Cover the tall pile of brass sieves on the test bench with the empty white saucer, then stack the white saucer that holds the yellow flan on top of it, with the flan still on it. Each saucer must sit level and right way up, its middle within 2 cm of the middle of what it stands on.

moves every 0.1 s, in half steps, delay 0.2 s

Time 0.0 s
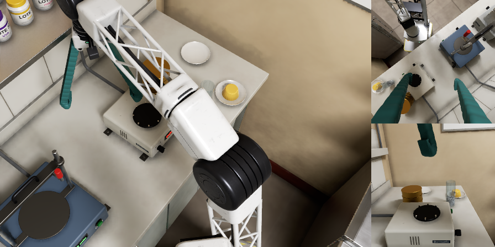C558 R448764429500600500401500483190e534693340

hold
R514498497
R537496496
R562498504
R581504522500500500497
R589508543503500500500
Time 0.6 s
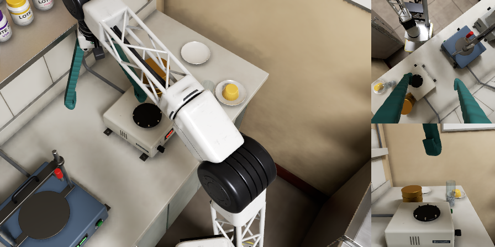C558 R456763429500600500401500483190e539691337

R585516558506500500497
R577520570507500498500
R572524578510500498497
R565528583513500498500
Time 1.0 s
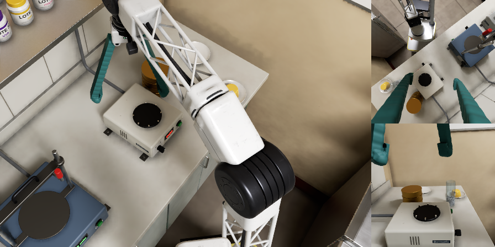C558 R473766440498600502401498483184e546690335

R561528584514500497497
R555530587516500498500
R554532589517500499496
R551530589517500499500
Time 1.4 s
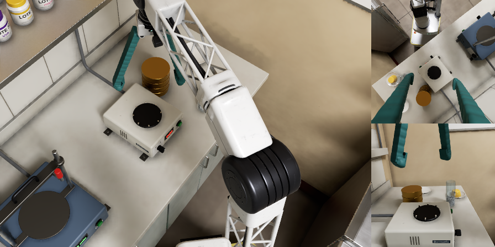C558 R488774460497600509402498483176e549690337

R547532591518500498497
R545536592520500499500
R545536592520500499497
R545538592518500501500
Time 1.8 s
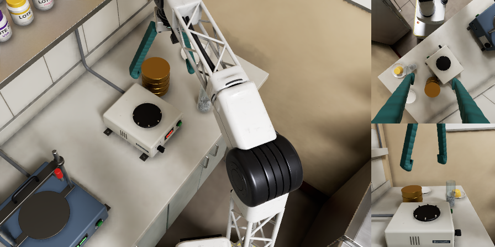C558 R497780477495598518402499482171e551691340

R540538592518500501497
R540540592518500501500
R538544594518500501500
R537544592518500501500
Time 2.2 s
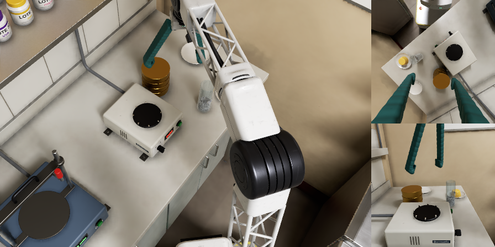C558 R507789499493596529402499481165e553692345

R537544589517502499497
R535546591516502501500
R535550591514500500500
R534552589511500500500
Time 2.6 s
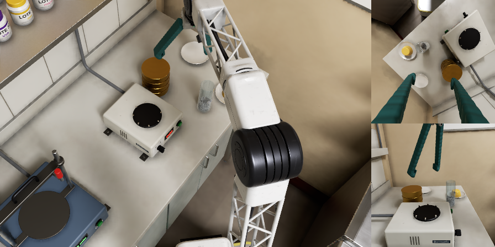C558 R514798516492593536402499482162e554693353

R531556587511500500500
R531560584
R528562581
R526570577506502500500
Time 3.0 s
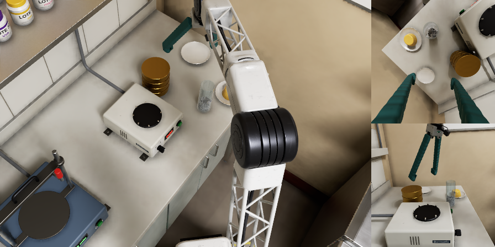C558 R522810534491591541402499481162e554697365

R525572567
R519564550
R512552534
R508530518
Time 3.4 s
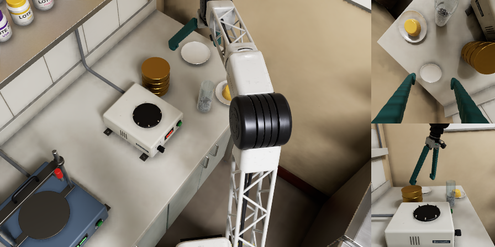C558 R527826549491590542402499482162e554703379

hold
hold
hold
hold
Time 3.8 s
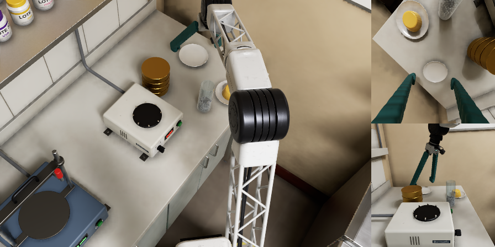C558 R528828551492590543402500482162e554703381

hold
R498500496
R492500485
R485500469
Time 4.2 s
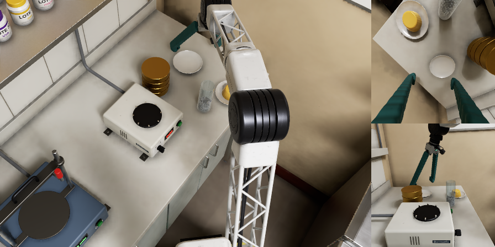C558 R527828550492590543402500482162e554703381

R477500454
R474498446
R476498450
R482500464
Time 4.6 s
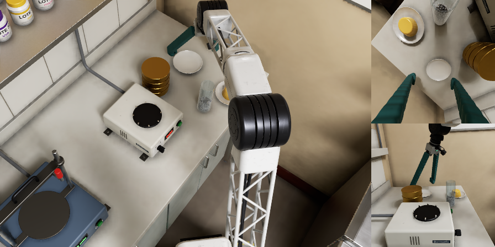C558 R523828542492590544402500482162e553700373

R492500482
R497502494
hold
hold
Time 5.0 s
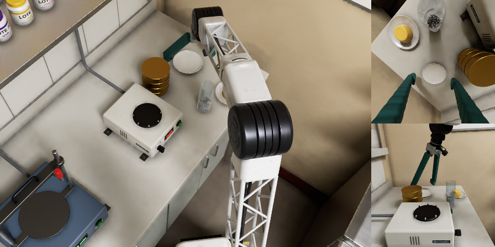C558 R521829537492590544402500482162e553699369

R497518506500506500500
R496538513500514500488
R495548514500518500500
R498544511500516500500
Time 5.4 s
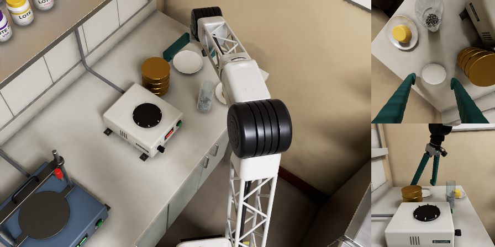C558 R520833538494590544401500487162e552700372

R499534507500510500500
R502524504500506500500
R501512501
R500506500
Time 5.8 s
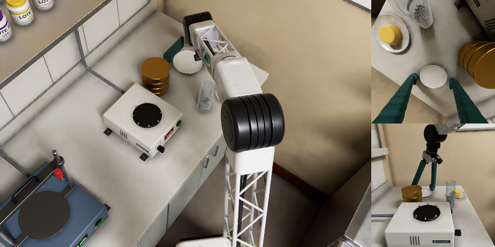C558 R520840540498590544400500495150e549701376

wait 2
R500500500500500500460
R500500500500500500460
R500500500500500500460
hold
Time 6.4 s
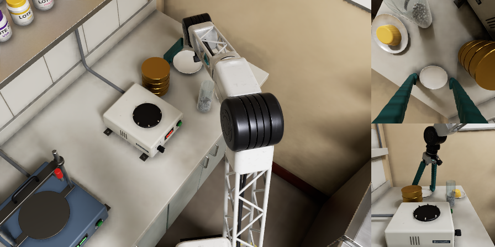C558 R520841540498590544400500496150e549702376

R500500500500500500461
hold
hold
hold
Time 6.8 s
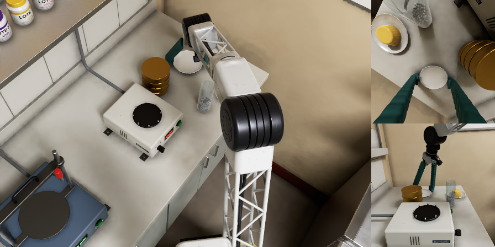C558 R520841540498590544400500496129e549702376

hold
hold
hold
hold
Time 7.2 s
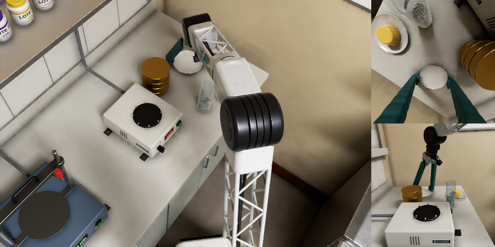C558 R520841540498590544400500496128e549702376

R500500500500500500515
R500500500500500500512
hold
hold
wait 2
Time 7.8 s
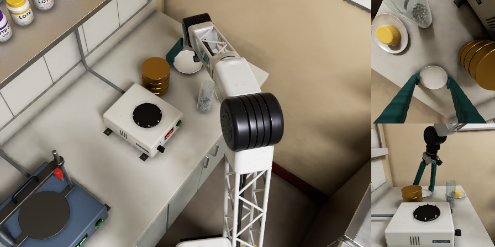C558 R520841540498590544400500496134e549702376

hold
hold
R500498500500490500500
R499498499500474500500
R499498499500472500500
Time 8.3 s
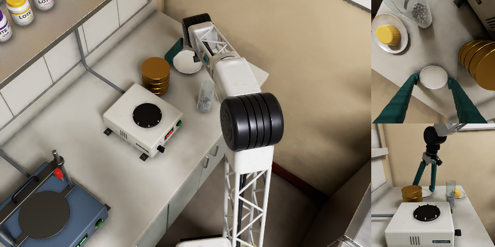C558 R520841540498590544400500495140e550701376

hold
R499500501
hold
R500500500500500500466
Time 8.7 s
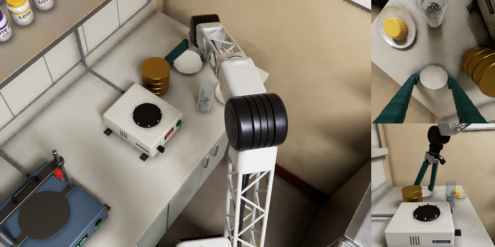C558 R520841540492590543402500481140e552701376

hold
hold
hold
hold
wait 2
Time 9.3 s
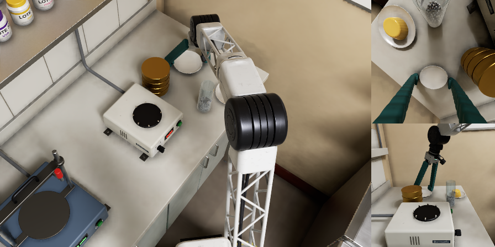C558 R519841540492590543402500481132e552701376

hold
hold
hold
hold
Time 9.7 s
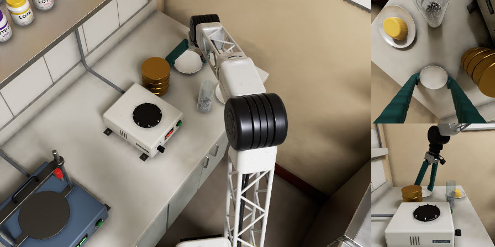C558 R519841540492590543402500481130e551701376

hold
R500480500
R499458499
R497430494
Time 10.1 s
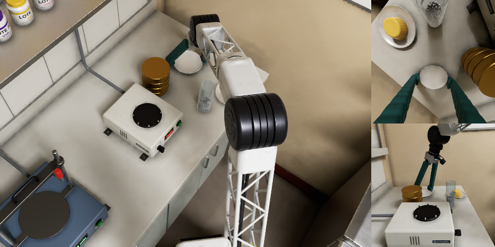C558 R519841540492590543402500481130e552701376

R493416493
R485402486500498500500
R477400478
R466404466500496500500
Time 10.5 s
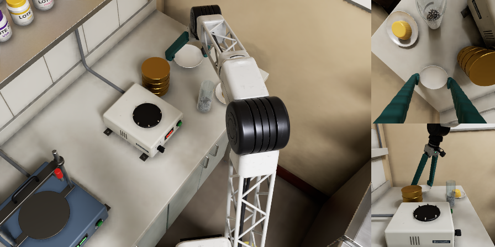C558 R518825539492590543402500481130e552699370

R455414455
R443434444500496500500
R433454434
R427474426499496501500
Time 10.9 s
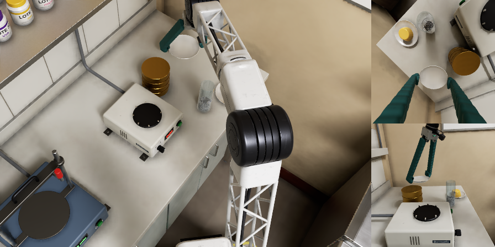C558 R510806531491590543402501479130e551696360

R425492424
R431504430
R442510440497498503500
R455510455
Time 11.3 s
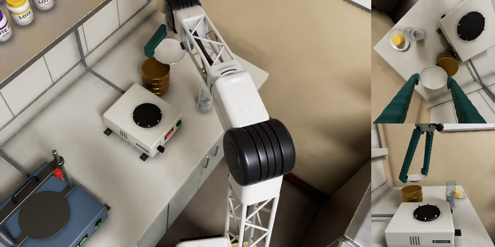C558 R495801515491589544403502477130e549693348

R469508468
R485502483
hold
R500500500
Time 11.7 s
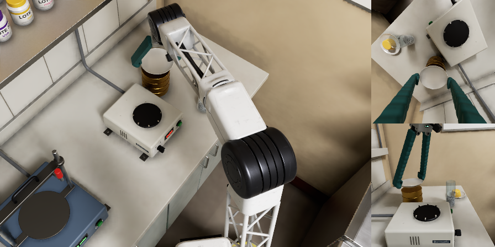C558 R486803506490590543403501477130e548692344

hold
R500502500
R500510500
R500520500
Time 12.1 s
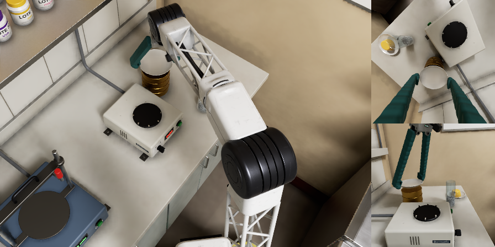C558 R486803506490590543403500476130e548692344

R500522500
R500518500
R501512499
R501508499
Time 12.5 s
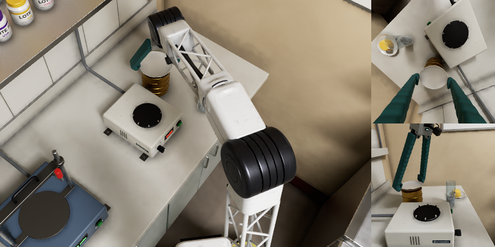C558 R486807506490590543403500476130e548692345

hold
R500500500500500500526
hold
hold
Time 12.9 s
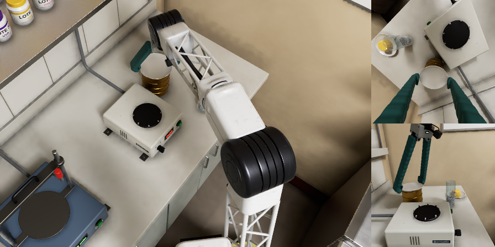C558 R486809506490590543403500476130e548692345

hold
hold
R500500500
hold
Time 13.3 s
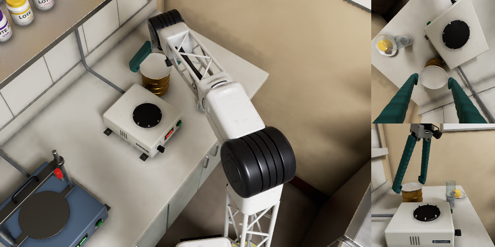C558 R486809506490590543403500476148e548692345

hold
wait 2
R504482487
R510464471
R521444454500504500500
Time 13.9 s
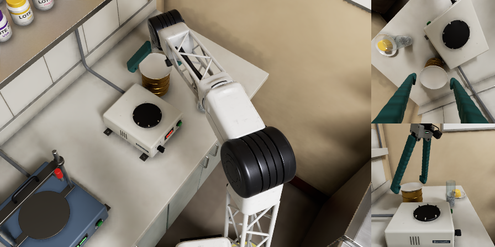C558 R486809506490590543403500476156e549692344

R532438448497510500504
R551436446497520500500
R568446454497526500500
R580464465499530499500
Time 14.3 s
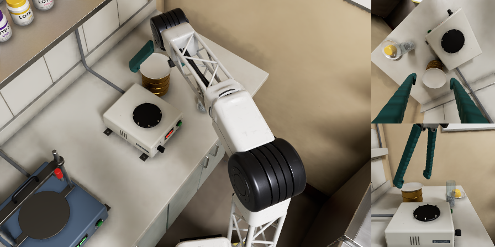C558 R491797496491590543402500481156e554689332

R586484479497534497500
R585502489497536497500
R582514497497536497500
R577520503497536497500
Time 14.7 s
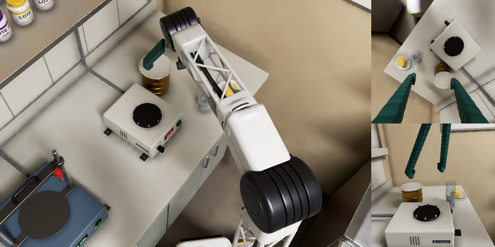C558 R508790489501590544400499504160e558688325

R572526508497536497500
R571530509497536497500
R570534511497536497504
R570540511497536497500
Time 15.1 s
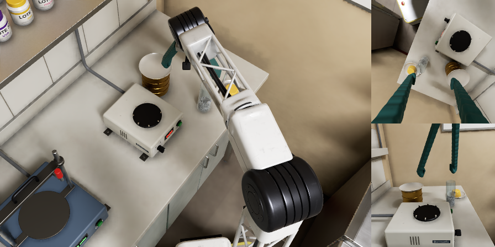C558 R524795490511591540404499529160e557689328

R573544513500534497500
R575550516500534497500
R578558516500532497500
R578564516500526497497
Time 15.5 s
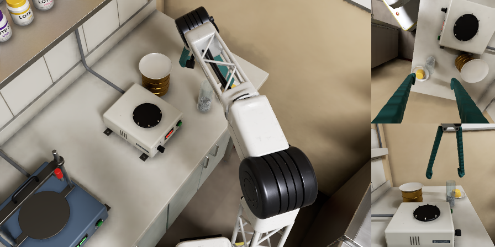C558 R540804493521591535415499553164e556690335

R575566513500520497500
R570570513500512497500
R563566509
R548554504
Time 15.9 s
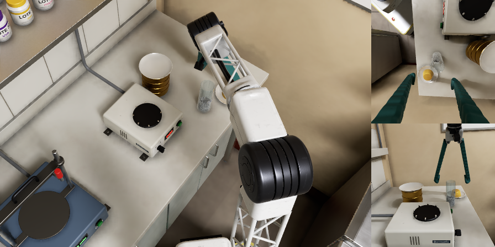C558 R556818496526592530426500567161e557691343

R531540502501500499500
R516520501
hold
hold
